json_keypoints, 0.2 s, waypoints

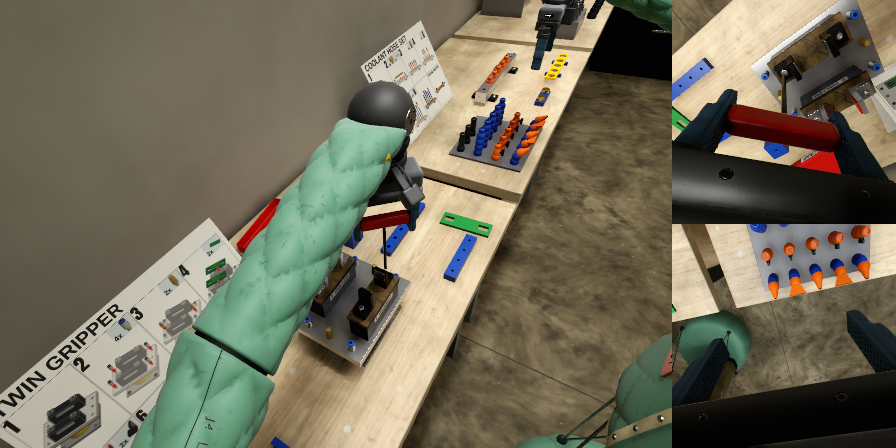R 513 -671 318, 0 0 -100, 0 -100 0, 110. L 600 5 274, 0 0 -100, 75 67 0, 83. Base. Camera 376 408 738, 45 -56 -70, -83 -54 -11
{"right": {"points": [513.2, -671.1, 437.8, 512.8, -606.0, 317.9, 512.9, -736.0, 317.7]}, "left": {"points": [599.2, 5.8, 394.3, 638.1, 39.7, 274.4, 561.2, -28.9, 274.3]}, "base": [0.0, 0.0, 0.000]}

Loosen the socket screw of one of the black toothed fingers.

{"right": {"points": [512.9, -671.2, 438.0, 512.6, -606.0, 318.1, 512.7, -736.0, 317.9]}, "left": {"points": [598.7, 5.7, 387.1, 631.2, 29.1, 267.1, 566.6, -18.3, 267.1]}}
